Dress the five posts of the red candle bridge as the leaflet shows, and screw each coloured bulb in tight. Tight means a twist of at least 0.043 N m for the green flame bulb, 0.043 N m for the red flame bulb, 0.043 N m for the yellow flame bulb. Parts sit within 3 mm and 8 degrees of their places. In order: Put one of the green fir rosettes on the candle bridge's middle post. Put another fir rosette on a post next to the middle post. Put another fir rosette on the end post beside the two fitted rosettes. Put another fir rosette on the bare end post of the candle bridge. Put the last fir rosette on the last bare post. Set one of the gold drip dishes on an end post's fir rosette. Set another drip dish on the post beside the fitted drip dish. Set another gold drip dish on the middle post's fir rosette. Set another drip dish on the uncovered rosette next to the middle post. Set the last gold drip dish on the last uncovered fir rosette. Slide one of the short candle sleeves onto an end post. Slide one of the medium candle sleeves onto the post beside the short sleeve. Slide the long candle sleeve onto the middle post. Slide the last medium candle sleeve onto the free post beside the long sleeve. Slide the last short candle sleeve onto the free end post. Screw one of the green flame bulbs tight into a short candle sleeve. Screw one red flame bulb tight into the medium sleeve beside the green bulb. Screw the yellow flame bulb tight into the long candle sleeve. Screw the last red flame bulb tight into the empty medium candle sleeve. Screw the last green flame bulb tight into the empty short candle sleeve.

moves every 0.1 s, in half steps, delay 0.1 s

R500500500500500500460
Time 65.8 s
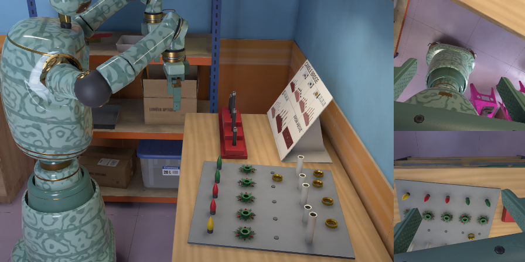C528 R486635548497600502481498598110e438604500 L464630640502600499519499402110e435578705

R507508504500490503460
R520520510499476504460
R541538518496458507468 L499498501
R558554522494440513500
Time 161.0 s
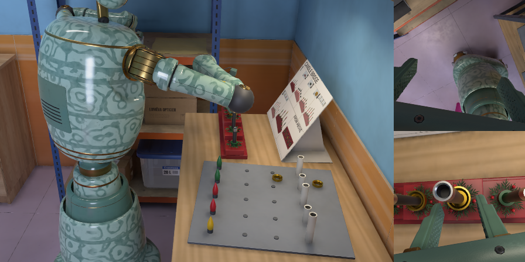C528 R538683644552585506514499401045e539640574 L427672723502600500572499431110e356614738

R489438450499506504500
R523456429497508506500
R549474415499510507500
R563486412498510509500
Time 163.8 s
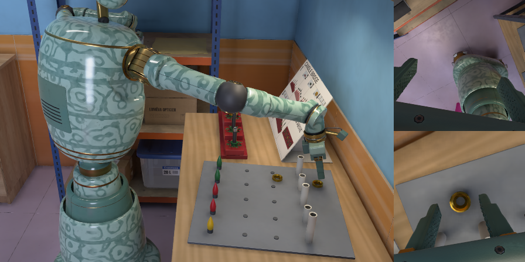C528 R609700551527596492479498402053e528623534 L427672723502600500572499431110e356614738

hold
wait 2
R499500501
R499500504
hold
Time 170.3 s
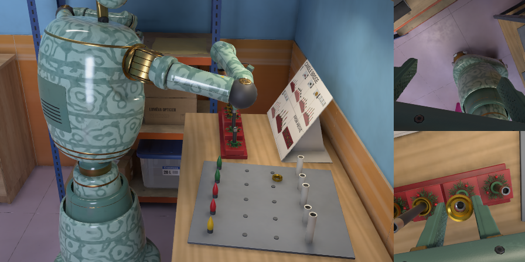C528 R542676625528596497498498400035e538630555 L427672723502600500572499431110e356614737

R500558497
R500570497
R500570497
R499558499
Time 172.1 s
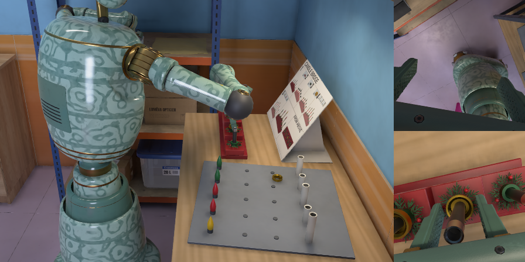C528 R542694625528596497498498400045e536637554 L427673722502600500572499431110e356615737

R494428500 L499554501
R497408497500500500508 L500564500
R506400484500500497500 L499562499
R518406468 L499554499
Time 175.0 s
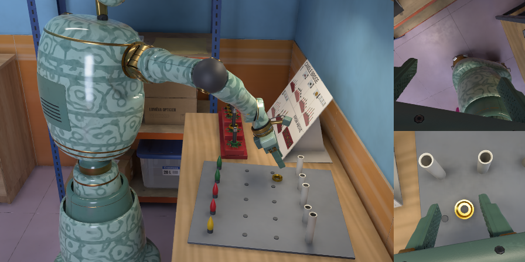C528 R577692560552585497495499400053e512597518 L427687723503600501572499431110e357620737

R499444499e505434507 L500444500e495456490
R500448500e503440505 L499448501e497456492
R500458500e504452504 L499458499e498460493
R500460500e503456503 L499462499e498464493
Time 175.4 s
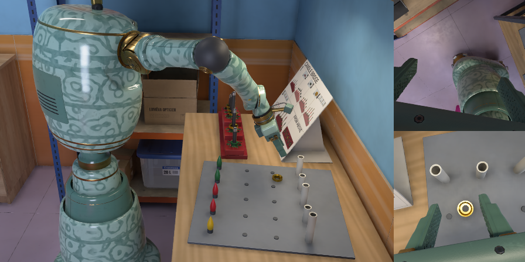C528 R577682560552585497495499400053e513585519 L427677722503600501572498431110e356611735

R500460500e503456503 L500460500e498464493
R499460499e503456503 L500460500e498462493
R499462499e504456504 L500462500e501462493
R500464500e506454505 L500464500e501462493
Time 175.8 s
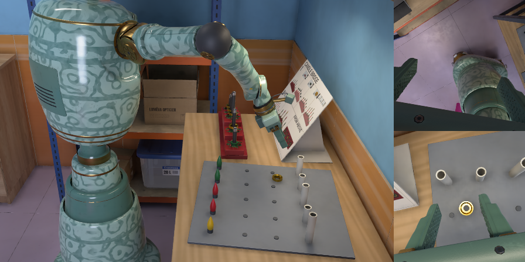C528 R577673560552585497495499400053e514575520 L427668723503600501572499431110e356603733

R500474500e509462508 L500472500e501468493
R500488500e507476507
Re506490508
L500500500499500501500
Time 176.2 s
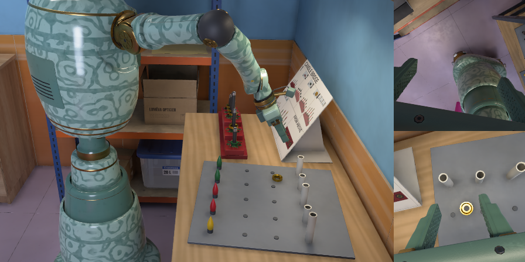C528 R577670560552585497495499400053e515570522 L427665722503600501572499431110e356598732

hold
hold
R497514500
R497534500
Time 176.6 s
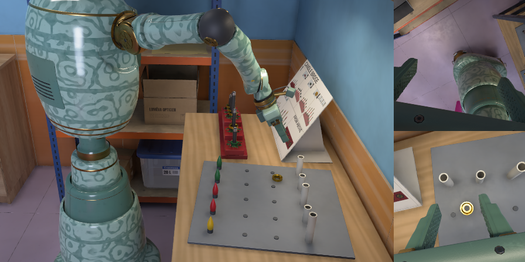C528 R577671560552585497495499400053e515571522 L427665723502600500572499431110e356598732

R500558500
R500572500500498500500
R499580499 L499500499
R499578499
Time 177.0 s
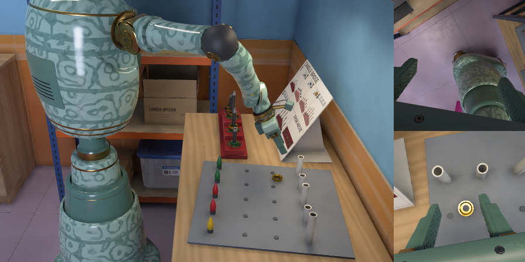C528 R577684560552586497496499400053e518580522 L427665723502600500572499431110e356598732

R497570500499500499500
R500556500
R500538500
R500524500
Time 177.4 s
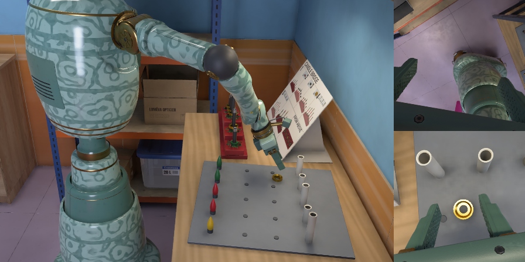C528 R577698560552585496496498400053e519595523 L427665723502600500572499431110e356599732

R497510500
R499502499
hold
hold
R500514500
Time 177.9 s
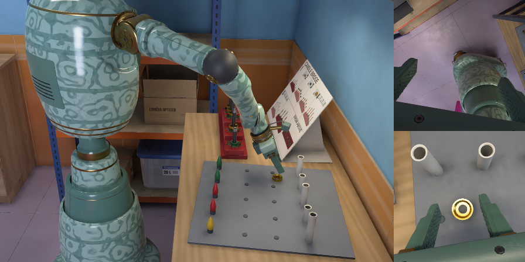C528 R577700560552585496496498400053e519596523 L427665723502600500572499431110e356599732

R500530500
R497540500
R499540499
R499534499
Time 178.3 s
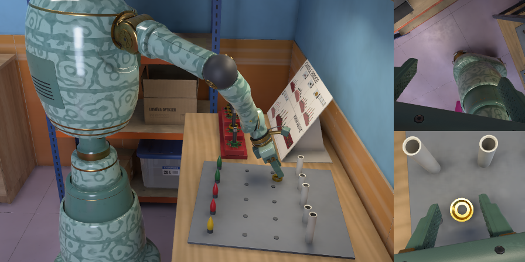C528 R577706560552585496496498400053e519603524 L427665723502600500572499431110e356599732

R499524499
hold
R499502499
hold
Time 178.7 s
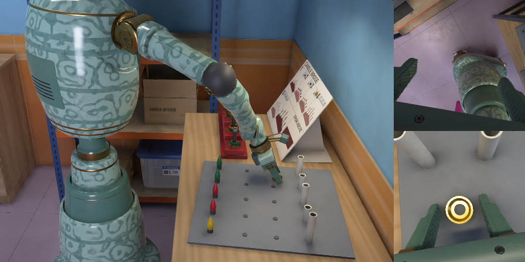C528 R577711559552585496496498400053e518606525 L427665723502600500572499431110e356599732

hold
R500498500500500500478
hold
hold
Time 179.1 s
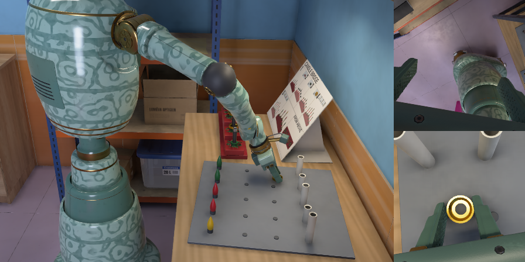C528 R577711559552585496496498400035e518606525 L427665723502600500572499431110e356599732

hold
R500500500500500500493
R500500500500500500504
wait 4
R499476501
R497452503
R488430513501502501500
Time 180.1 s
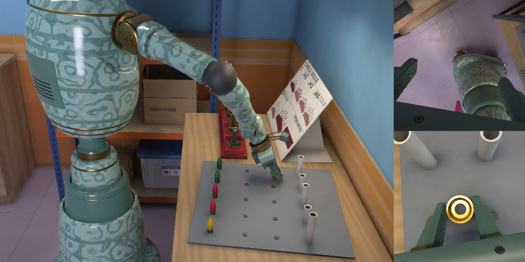C528 R577706560552585496496498400035e519602524 L427665723502600500572499431110e356599732

R476420530501504501500
R459428552500506500500
R446442570499506501500
R439452583500508500500
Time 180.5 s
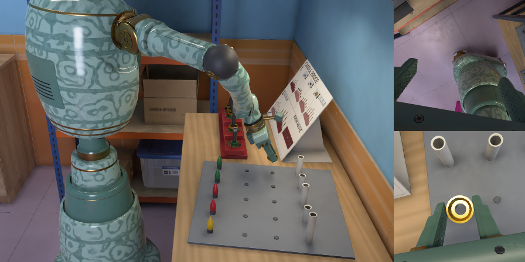C528 R569691570552585495492498400035e519593523 L427665723502600500572499431110e356599732

R437458586500508500500
R435462584500508500500
R435464584500508500500
R435464584500508500500
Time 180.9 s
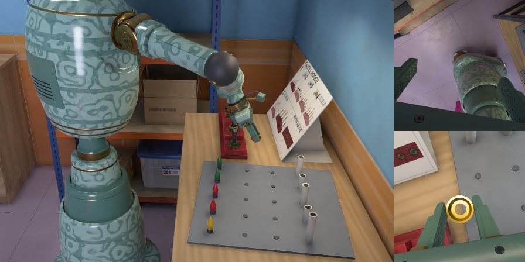C528 R556683587551585492487498401035e520602526 L427665723502600500572499431110e356599732

R438468581500508500500
R446482572500508500500
R457496560500506500500
R472512540500504500500
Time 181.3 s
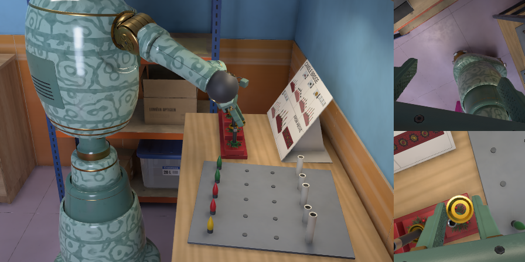C528 R545679602551585489481498402035e522619536 L427665723502600500572499431110e356599732

R485520519
R495516506
hold
hold
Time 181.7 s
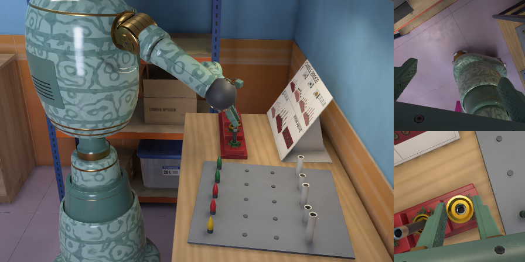C528 R543682605551585489481498402035e521623539 L427665723502600500572499431110e356599732

hold
R500502500
R497508500
R497516500
R497520500
R497514500
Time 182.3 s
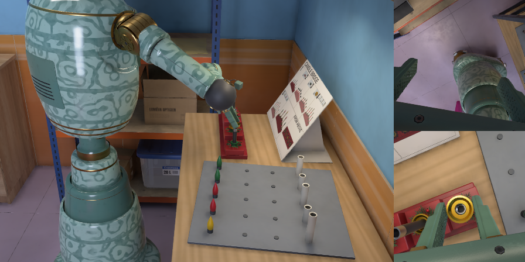C528 R543684605551585488481498402035e520624539 L427665723502600500572499431110e356599732

hold
R499500499
hold
R499504499
R500520500
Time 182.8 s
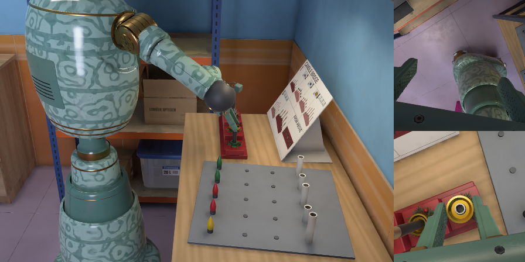C528 R542686605551585489481499402035e520625539 L427665723502600500572499431110e356599732

R500540500
R500550500
R499550499
R499538499
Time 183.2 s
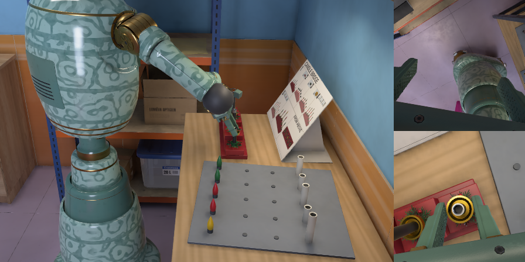C528 R543694605551585488480498402035e518629541 L427665723502600500572499431110e356599732

R500524500
R499512499
R499504499
hold
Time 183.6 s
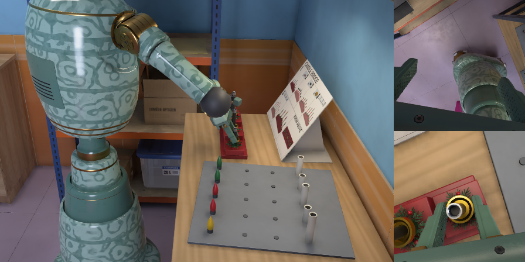C528 R542699605551585489481499402035e517630541 L427665723502600500572499431110e356599732

hold
R500500500500500500514
R500500500500500500510
hold
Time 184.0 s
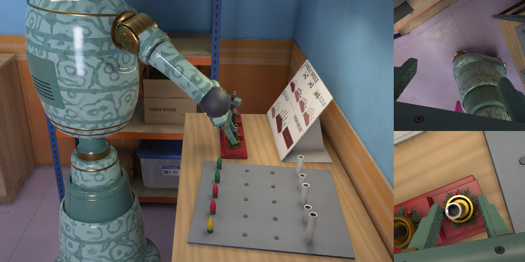C528 R543699605551585489481498402046e517630541 L427665723502600500572499431110e356599732

hold
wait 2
R499478499
R503454497
R520436486
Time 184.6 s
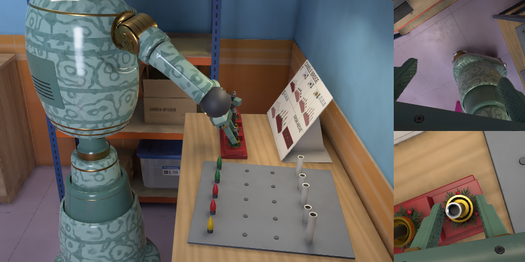C528 R542696605551585489481499402045e518628540 L427665723502600500572499431110e356599732

R541428472500498500500
R563436457500496500500
R576452448500494500491
R583466440500494500500
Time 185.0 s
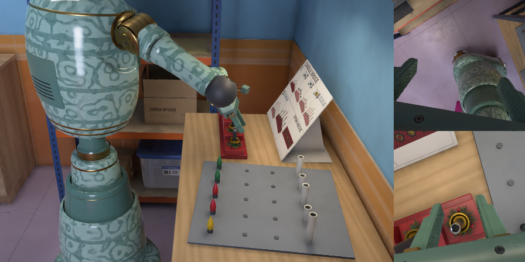C528 R552683598551585490483499402044e521613532 L427665723502600500572499431110e356599732

R583474437500494500500
R581480430500494500500
R578488425500494500500
R572496420500494500500
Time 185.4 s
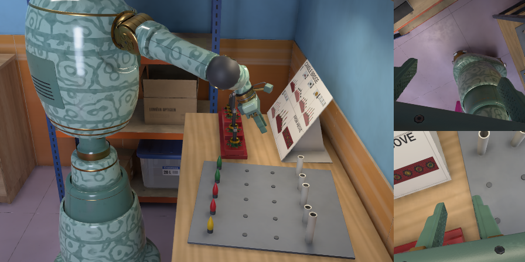C528 R570678584551585492487498401036e520596525 L427665723502600500572499431110e356599732

R566504417500494500500
R558512412500494500500
R555516409500494500500
R549524410500494500500
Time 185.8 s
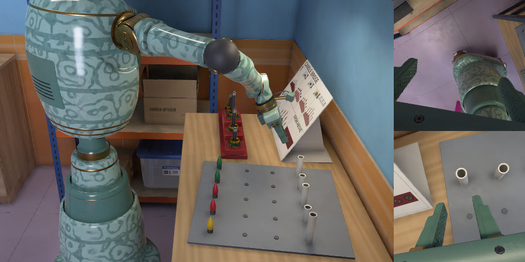C528 R583680566551586494492498400036e519587522 L427665723502600500572499431110e356599732

R544530415501494499500
R533536430
R524538446500498500500
R514536470
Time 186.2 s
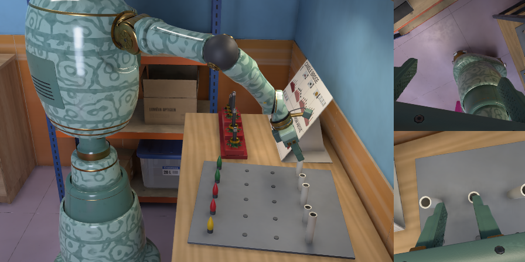C528 R591686551552585496495499400036e519587522 L427665723502600500572499431110e356599732

R506530484
R501516496499500499500
R499504499
hold
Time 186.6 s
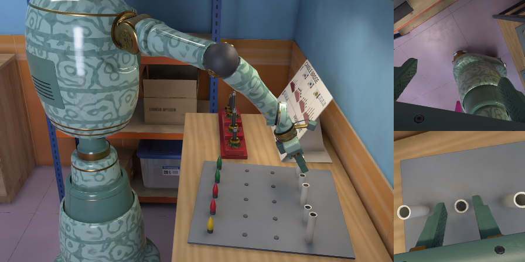C528 R593692546552585496496498400036e519592523 L427665723502600500572499431110e356599732

hold
R501518501
R503538503
R504550501
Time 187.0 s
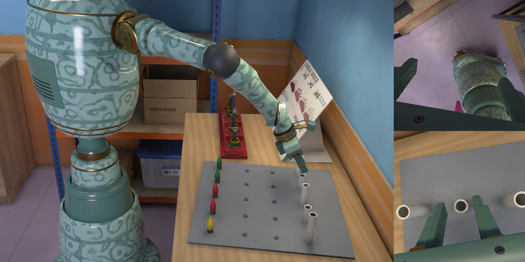C528 R593694547552585496496498400036e519596523 L427665723502600500572499431110e356599732

R501550499
R499540499
R499528499
R500516500
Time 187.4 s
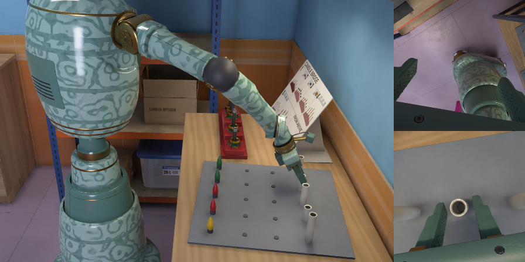C528 R594703547552585496496498400036e519603525 L427665723502600500572499431110e356599732

R500506500
hold
hold
R499498499500500500481
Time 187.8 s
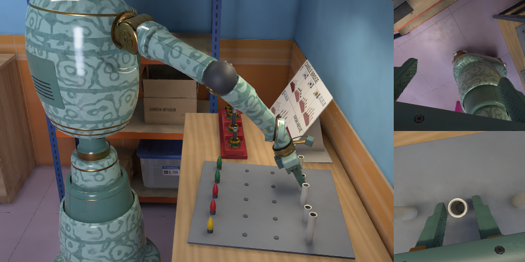C528 R594705547552585496496498400036e519605525 L427665723502600500572499431110e356599732

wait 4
R500500500500500500494
hold
hold
R500476500
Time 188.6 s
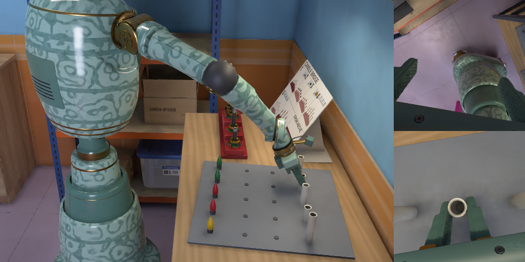C528 R594705546552585496496498400021e519605525 L427665723502600500572499431110e356599732

R499452501
R495428512
R489416528501498501500
R480420555501494501500
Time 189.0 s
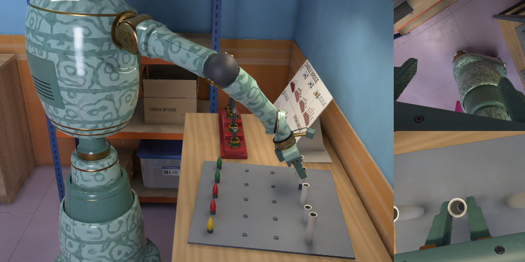C528 R593694548552585496496498400021e519593523 L427665723502600500572499431110e356599732

R470436581500494500500
R464450594500494500500
R462458600500492500500
R460464601501492501500
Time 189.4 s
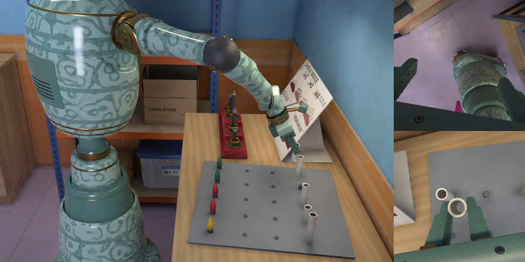C528 R587681565552585498500498400021e519588523 L427665723502600500572499431110e356599732

R460466604501492501500
R462470603500492500500
R462470603500492500500
R460472601500492500500e515562535
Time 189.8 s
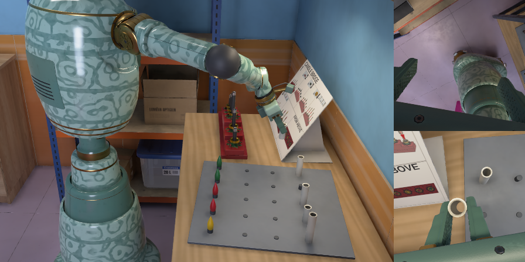C528 R579674587552585502506498400021e521599526 L427665723502600500572499431110e356599732

R460474601500492500500
R462476603500492500500
R462478603500494500500
R462480603500494500500
